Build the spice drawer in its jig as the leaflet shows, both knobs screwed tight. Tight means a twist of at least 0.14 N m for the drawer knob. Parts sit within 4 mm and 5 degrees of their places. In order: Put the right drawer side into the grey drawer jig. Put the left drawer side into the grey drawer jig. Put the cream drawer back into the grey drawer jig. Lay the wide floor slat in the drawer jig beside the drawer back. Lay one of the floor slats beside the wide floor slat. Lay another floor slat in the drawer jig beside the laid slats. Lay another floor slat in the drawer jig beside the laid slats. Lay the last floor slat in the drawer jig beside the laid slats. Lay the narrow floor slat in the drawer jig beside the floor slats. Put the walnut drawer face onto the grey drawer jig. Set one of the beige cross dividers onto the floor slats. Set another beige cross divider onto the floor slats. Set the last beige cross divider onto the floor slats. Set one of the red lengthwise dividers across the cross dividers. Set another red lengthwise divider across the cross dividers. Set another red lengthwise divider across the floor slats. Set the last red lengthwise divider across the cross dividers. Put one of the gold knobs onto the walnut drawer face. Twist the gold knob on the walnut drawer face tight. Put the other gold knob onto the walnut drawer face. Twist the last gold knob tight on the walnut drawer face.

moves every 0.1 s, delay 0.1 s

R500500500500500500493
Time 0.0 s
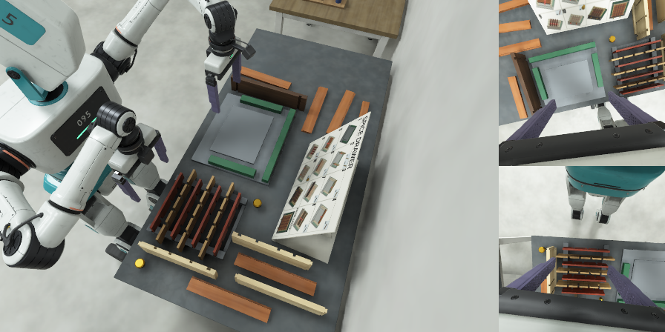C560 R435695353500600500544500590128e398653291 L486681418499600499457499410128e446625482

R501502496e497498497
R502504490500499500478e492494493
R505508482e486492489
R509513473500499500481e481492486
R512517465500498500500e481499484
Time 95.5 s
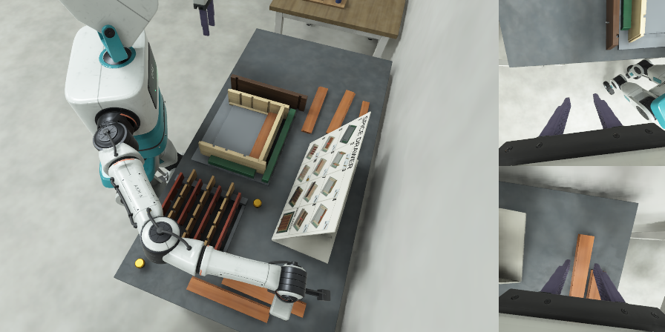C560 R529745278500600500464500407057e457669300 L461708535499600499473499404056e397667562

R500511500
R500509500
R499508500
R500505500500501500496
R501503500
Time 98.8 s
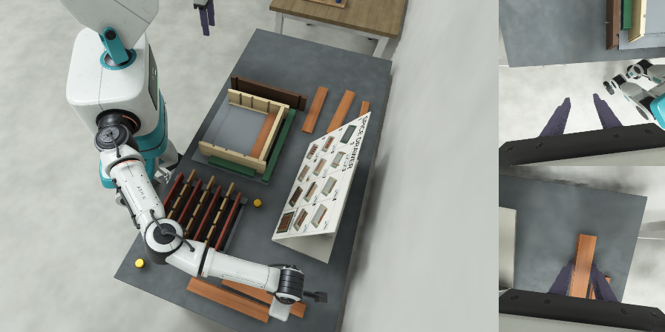C560 R529752278500600500463500407042e457672300 L461708535499600499473499404056e397669562

R500500500500500500490
R500500500500500500490
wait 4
R500493501
R500483501
R500470501
R499461501
R496456503500499500500
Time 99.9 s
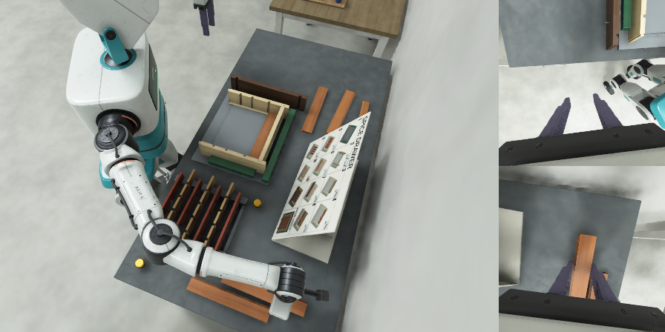C560 R529745278500600500463500407042e456670299 L461708535499600499473499404056e397669562

R492457508500497501500
R484464518500494501500
R477474528500491501500
R470485535501490500500
R467493539501489501500
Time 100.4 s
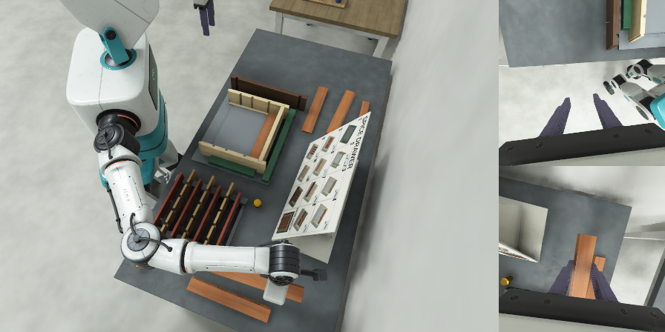C560 R522725286500600499471499404042e447667295 L461708535499600499473499404056e397669562

R467496541501488501500
R470496542501487501500
R474497544502485501500
R479498546502484501500
R485498548501483501500
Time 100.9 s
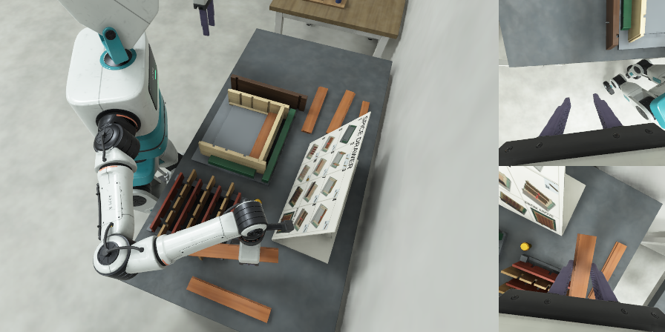C560 R506722308501600499495499400042e434671290 L461708535499600499473499404056e397669562

R491498549501482500500
R496498549502482500500
R498498547502482500500
R498498547502482499500e519490507
R499498547502482499500
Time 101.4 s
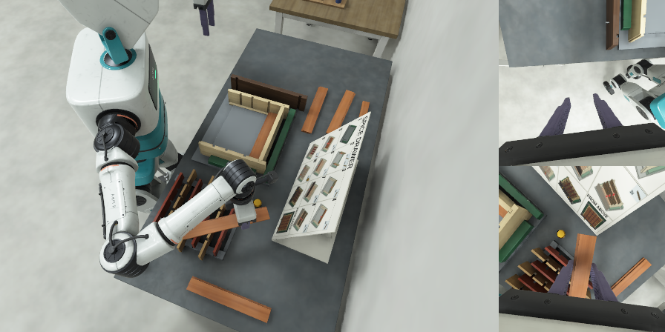C560 R501720336502600500531500405042e441668293 L461708535499600499473499404056e397668562

R500498546501482499500
R500499546501482499500e526488513
R500498547501482498500
R500496547501482498500
R502496549501483498500
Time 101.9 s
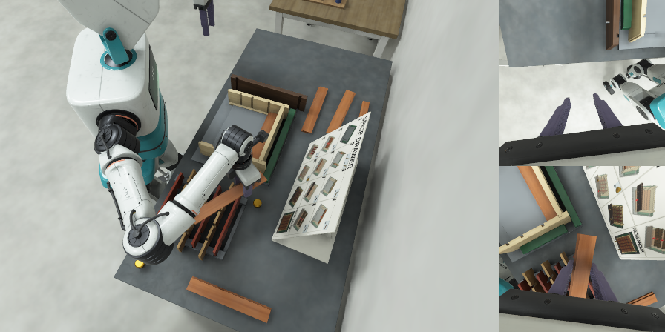C560 R501719359504600502558499419042e453662298 L461708535499600499473499404056e397669562

R504497550501485497500
R505497551500486497500
R506498551500488496500
R508498550500490495500e530486535
R509498550500491494500
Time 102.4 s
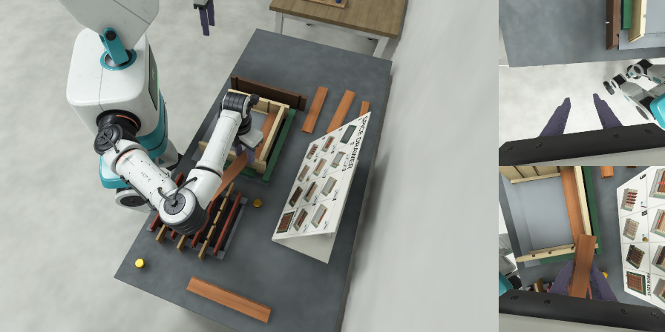C560 R503718387508600503578495438042e471656314 L461708535499600499473499404056e397669562

R509499551499491494500
R510500552499491494500
R510499552500492493500
R509498550500492493500e515491544
R510498546499492494500
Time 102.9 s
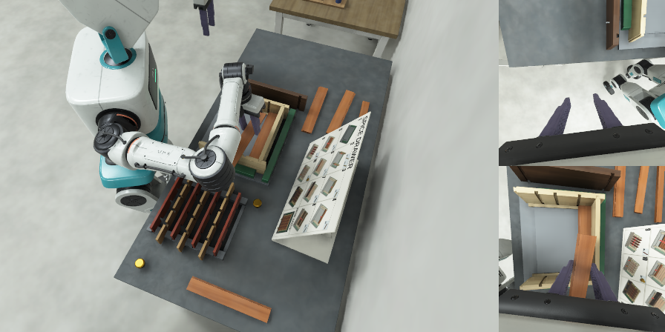C560 R508717415519598504587485452042e485650338 L461708535499600499473499404056e397668562

R510499543499493494500
R509499538500494495500
R508500532500495495500
R506505523500496496500
R503512515
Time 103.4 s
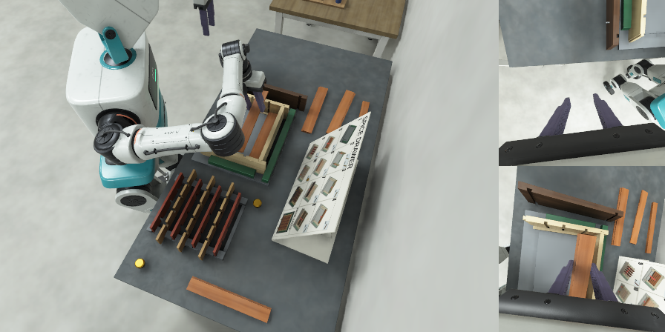C560 R512716438528596505590476464042e490648359 L461708535499600499473499404056e397668562

R502512507501499499500
R501509501
R500505499
hold
hold
